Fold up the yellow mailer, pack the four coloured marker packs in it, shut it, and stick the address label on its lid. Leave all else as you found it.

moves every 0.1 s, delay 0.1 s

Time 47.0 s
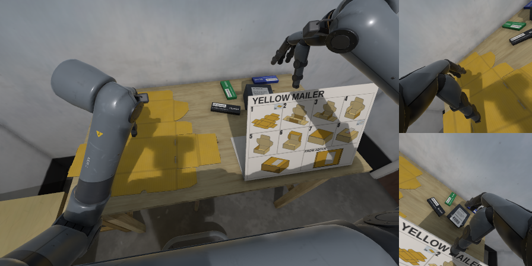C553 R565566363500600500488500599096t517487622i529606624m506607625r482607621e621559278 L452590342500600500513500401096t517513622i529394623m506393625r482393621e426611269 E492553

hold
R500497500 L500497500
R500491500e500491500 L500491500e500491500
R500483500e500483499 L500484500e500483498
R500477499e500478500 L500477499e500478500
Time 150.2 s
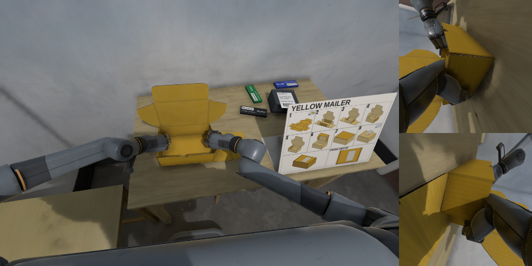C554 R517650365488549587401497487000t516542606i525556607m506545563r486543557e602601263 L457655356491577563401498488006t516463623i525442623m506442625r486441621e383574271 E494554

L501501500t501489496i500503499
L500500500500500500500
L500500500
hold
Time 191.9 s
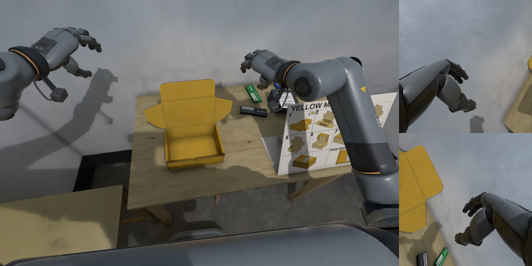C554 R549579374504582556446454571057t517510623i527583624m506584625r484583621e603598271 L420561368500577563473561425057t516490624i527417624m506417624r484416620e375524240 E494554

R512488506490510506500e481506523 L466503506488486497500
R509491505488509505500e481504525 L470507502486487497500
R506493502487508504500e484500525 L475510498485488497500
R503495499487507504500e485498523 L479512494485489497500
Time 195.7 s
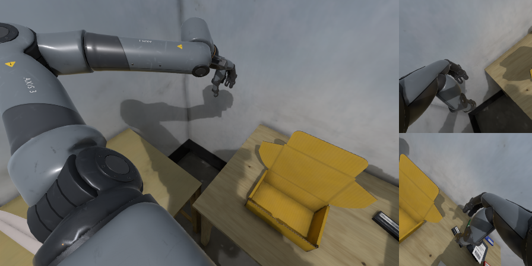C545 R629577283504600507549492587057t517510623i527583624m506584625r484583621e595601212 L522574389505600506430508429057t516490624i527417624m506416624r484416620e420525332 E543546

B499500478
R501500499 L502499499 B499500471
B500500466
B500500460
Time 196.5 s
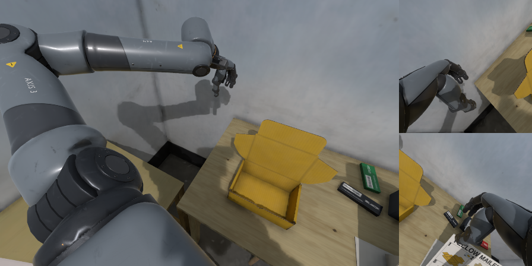C545 R629577283504600507549492587057t517510623i527583624m506584625r484583621e595601212 L523574389505600506430508429057t516490624i527417624m506416624r484416620e420526332 E543546

R501500499 B499500434
B499500430
B499500426
L501500499 B499500423
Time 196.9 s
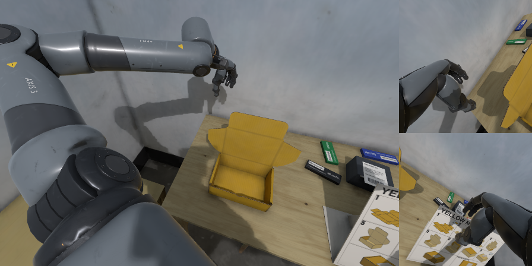C545 R630577283504600507549492587057t517510623i527583624m506584625r484583621e594601209 L523574389505600506430508429057t516490624i527417624m506416624r484416620e423526334 E543546

B499500420
B499500418
B499500416
B499500415
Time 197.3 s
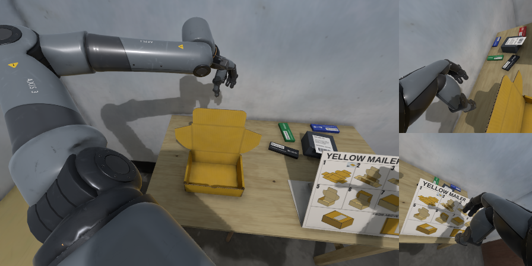C545 R630577283504600507549492587057t517510623i527583624m506584625r484583621e594601209 L523574389505600506430508429057t516490624i527417624m506416624r484416620e423526335 E543546

B499500413
B499500414
B498500414
B498500415
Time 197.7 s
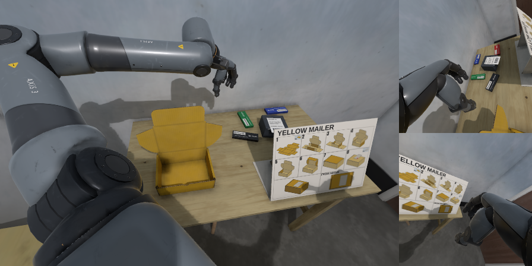C545 R630577283504600507549492587057t517510623i527583624m506584625r484583621e595601212 L523574389505600506430508429057t516490624i527417624m506416624r484416620e420526332 E543546

R499499499 B499500416
B499500418
B499500421
B499500424
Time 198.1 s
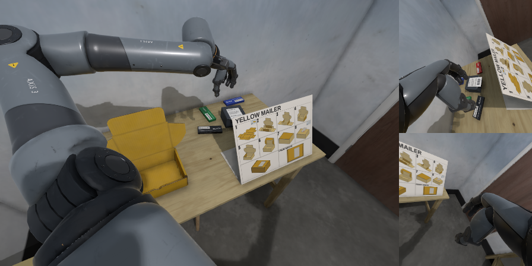C545 R630577283504600508549492587057t517510623i527583624m506584625r484583621e595601212 L523574389505600506430508429057t516490624i527417624m506416624r484416620e420526333 E543546

B499500427
B499500431
B499500436
L499500500 B499500441
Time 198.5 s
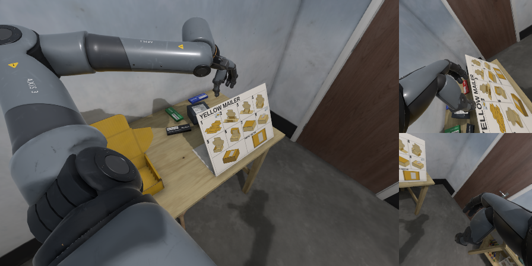C545 R630577283504600508549491587057t517510623i527583624m506584625r484583621e594601210 L523574389505600506430508429057t516490624i527417624m506416624r484416620e422526334 E543546

B499500445
R499500501 B499500451
L499500500 B499500456
B500500463
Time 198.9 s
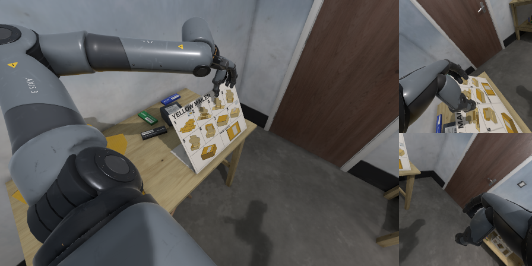C545 R629577283504600508549492587057t517510623i527583624m506584625r484583621e594601211 L523574389505600506430508429057t516490624i527417624m506416624r484416620e421526333 E543546

B500500469
B499500475
L499500500 B499500481
R499499500 L498499500 B500500488
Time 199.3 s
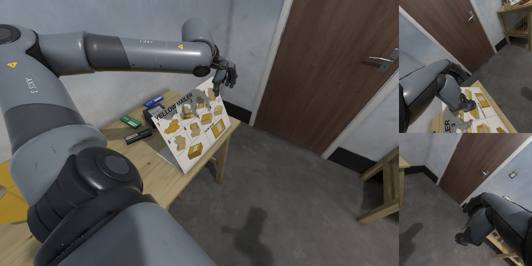C545 R629577283504600507549492587057t517510623i527583624m506584625r484583621e594601211 L522574389505600506430508429057t516490624i527417624m506416624r484416620e420526333 E543546

R499500501 B500500495
L499500501 B503500501
B510500505
B518500509
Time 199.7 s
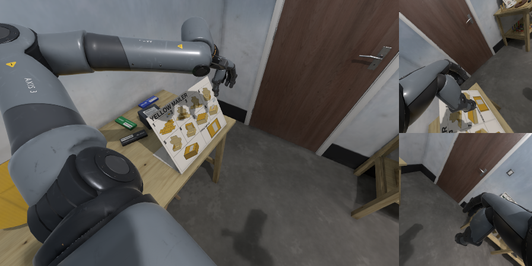C545 R629577283504600508549491587057t517510623i527583624m506584625r484583621e596601214 L522574390505600506430508429057t516490624i527417624m506416624r484416620e420525333 E543546

R502501502 B526500513
B534501517
B541501521
L500501502 B547501523
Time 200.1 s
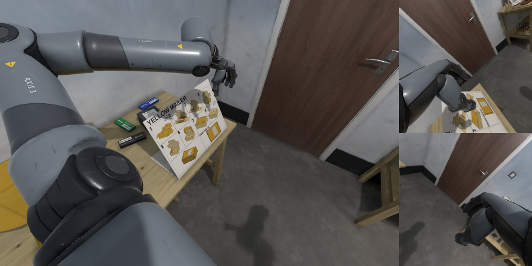C545 R629577283504600508549491587057t517510623i527583624m506584625r484583621e596601215 L522574390505600506430508429057t516490624i527417624m506416624r484416620e420525334 E543546

R500500502 B553501524
B558502527
B563502530
B567502531
